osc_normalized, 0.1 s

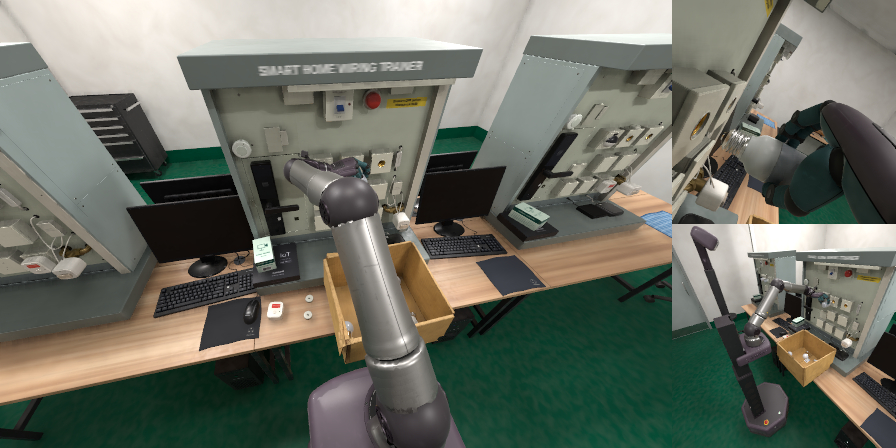R 690 -82 520, 17 -64 -75, 0 -76 64, 40, tips 16 18 124, 24 73 125, 7 73 125, -10 42 56, -22 42 51. Base. Head -12 43. Camera 25 138 949, 71 -15 -68, -20 -98 0

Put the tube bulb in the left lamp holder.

[0.017, 0.001, -0.002, 0.000, 0.000, 0.000, 0.46, 0.000, 0.000, 0.000, 0.000, 0.000, 0.000, 0.000, 0.000, 0.000, 0.000, 0.000, 0.000, 0.000, 0.000, 0.000, 0.000, 0.000, 0.000, 0.000, 0.000]
